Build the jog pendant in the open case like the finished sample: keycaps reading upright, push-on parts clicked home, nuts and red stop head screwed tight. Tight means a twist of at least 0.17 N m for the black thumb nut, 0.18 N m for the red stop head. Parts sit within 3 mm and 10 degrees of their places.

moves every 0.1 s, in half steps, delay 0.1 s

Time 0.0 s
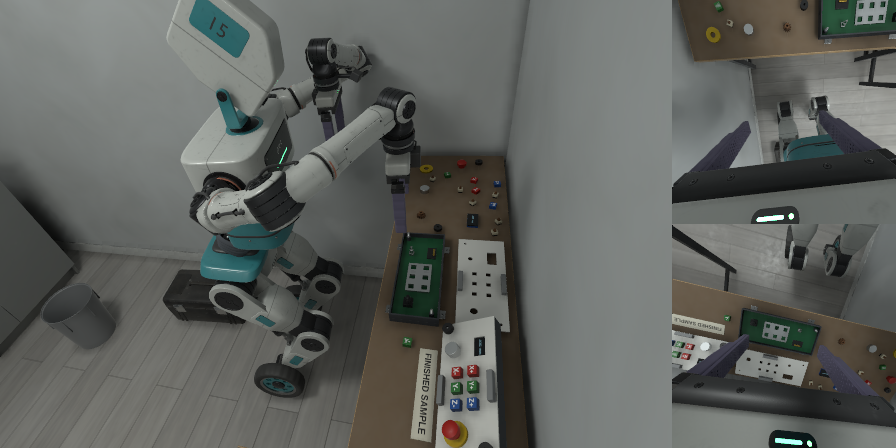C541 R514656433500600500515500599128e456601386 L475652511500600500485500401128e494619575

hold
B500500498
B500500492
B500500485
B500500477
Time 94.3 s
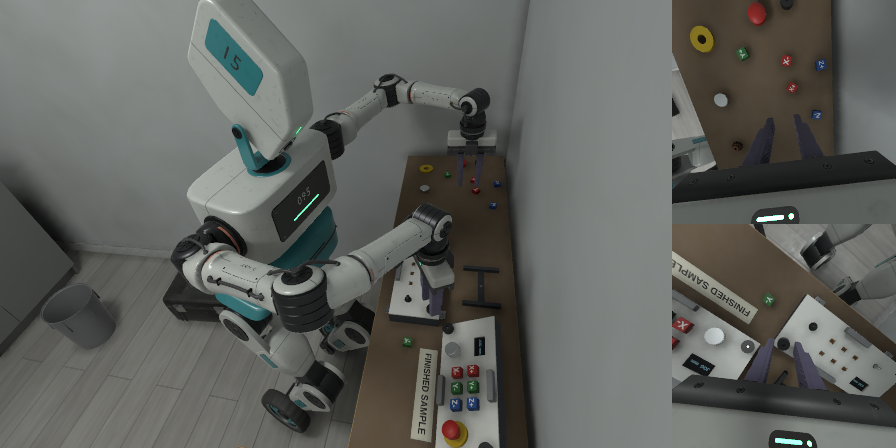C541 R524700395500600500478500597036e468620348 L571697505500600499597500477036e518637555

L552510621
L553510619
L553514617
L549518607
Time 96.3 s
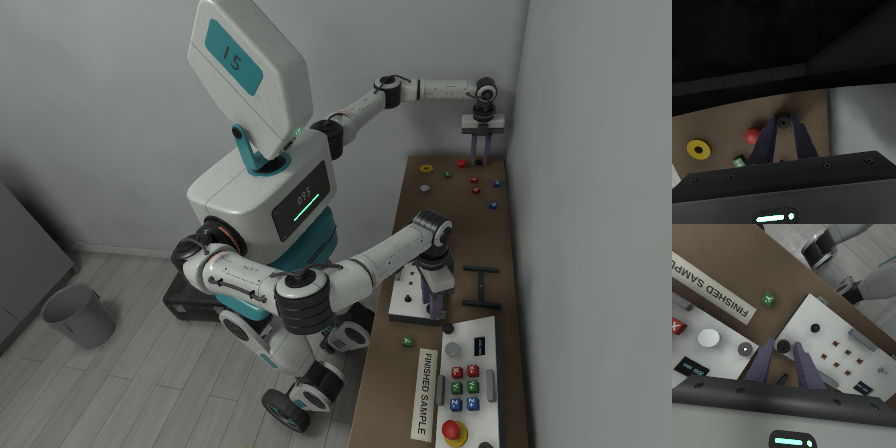C541 R524704395500600500477500597036e468622348 L591713550500600500597500477024e516639556

hold
hold
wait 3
L500472500
L496444494500494500500
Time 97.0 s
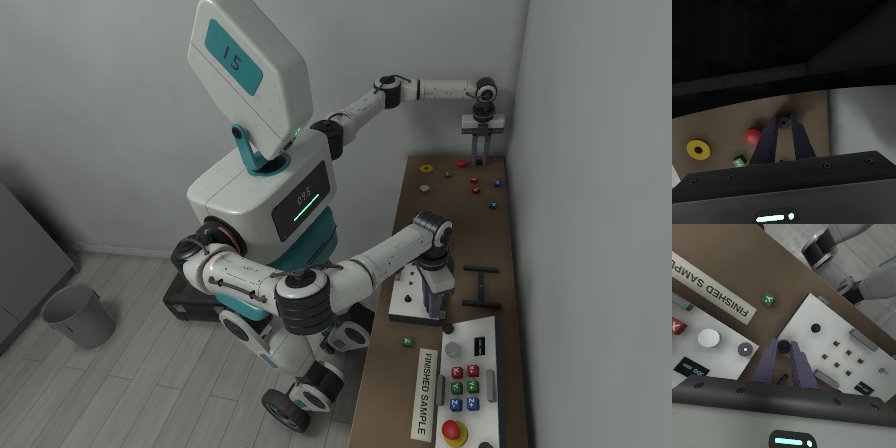C541 R525704395500600500477500597023e468622348 L591713550500600500597500477023e516639556

L474436468500460500500
L450446440499424502500
L434460421499412502500
L423474410499412502500
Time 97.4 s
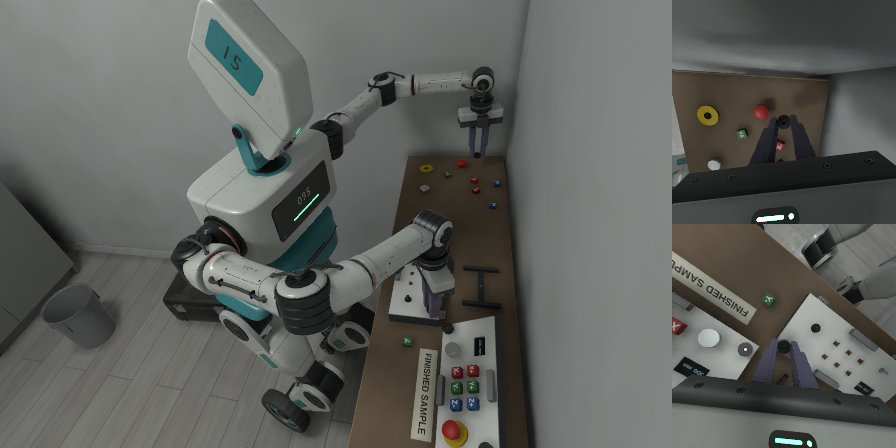C541 R525704395500600500477500597023e468622348 L586701543501600500600499506023e512637560

L415482403499414502500
L415488398497416501500
L414492396497416501500
L412494395497416503500
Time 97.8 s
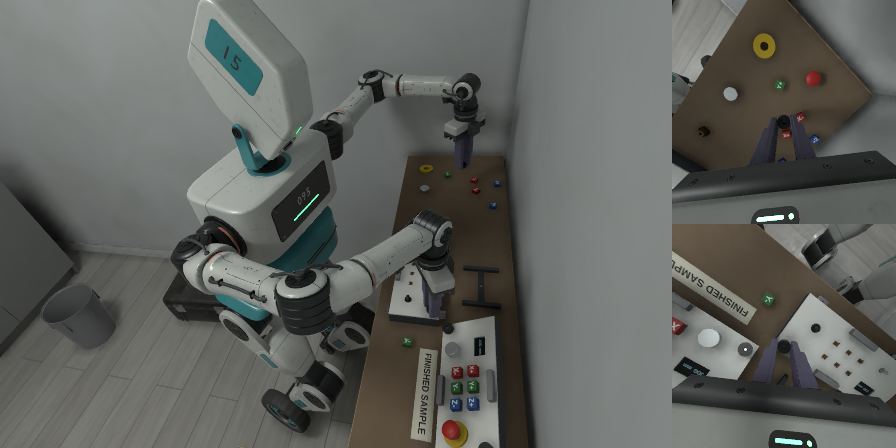C541 R525704395500600500477500597023e468622348 L569696523501600501576498565023e505636563

L414496396497418503500
L417500399497420503500
L417500399497420501500
L418502402499422502500
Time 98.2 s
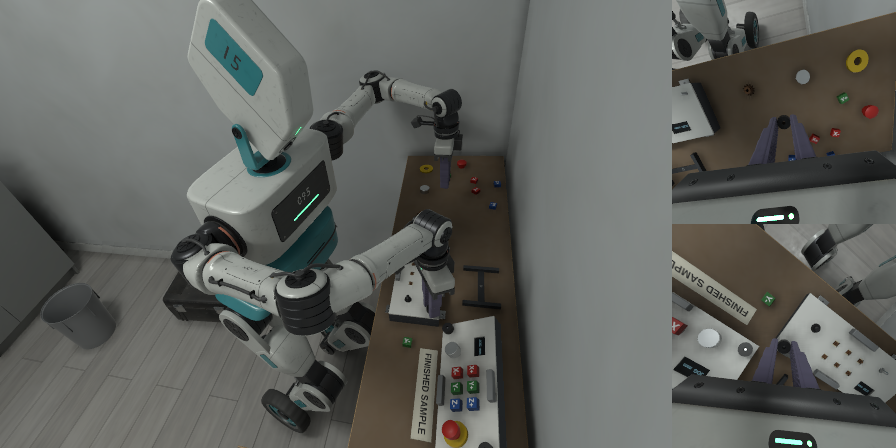C541 R525704395500600500477500597023e468622348 L550695500501600500524499597023e508636562

L421504405499422504500
Re500502500 L422508408497422503500e568506447
L424508408497422501500
L432510416499424502500
